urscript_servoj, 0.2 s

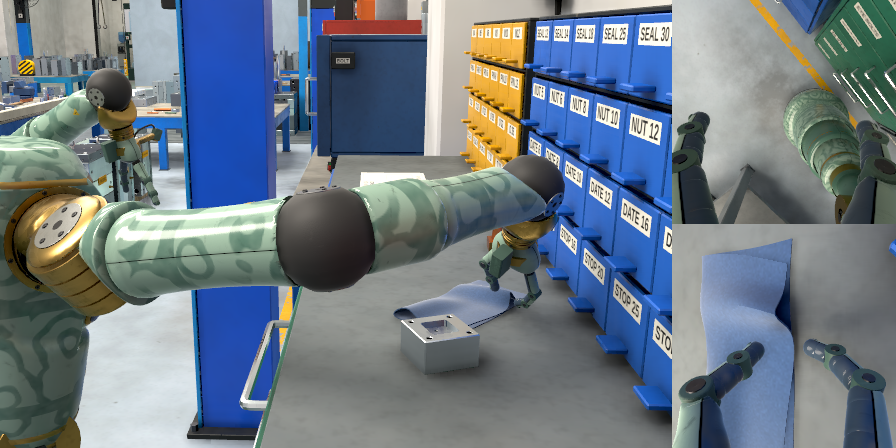R joints -46 108 50 76 -55 69 -97, 450 -384 27, 39 37 -84, 11 -93 -36, 23, tips 0 -17 96, 0 17 96. L joints 87 67 -46 134 -80 115 -25, 299 220 73, 25 5 -97, 1 -100 -5, 83, tips 0 50 96, 0 -49 97. Torso joints 369. Camera -250 -854 324, 65 72 -25, 74 -67 0
servoj([-0.7953, 1.8846, 0.8757, 1.3189, -0.9595, 1.1991, -1.6893]) # right
rq_move(185) # right
set_thumb([0.000, -0.017, 0.096]) # right
set_index([0.000, 0.017, 0.096]) # right
servoj([1.5246, 1.1751, -0.8028, 2.3431, -1.4037, 2.0109, -0.4364]) # left
rq_move(0) # left
set_thumb([0.000, 0.050, 0.096]) # left
set_index([0.000, -0.049, 0.097]) # left
set_torso([0.369])

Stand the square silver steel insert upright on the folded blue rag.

servoj([-0.6759, 1.8411, 0.8405, 1.4258, -1.1355, 1.1716, -1.5115]) # right
rq_move(186) # right
set_index([0.000, 0.016, 0.096]) # right
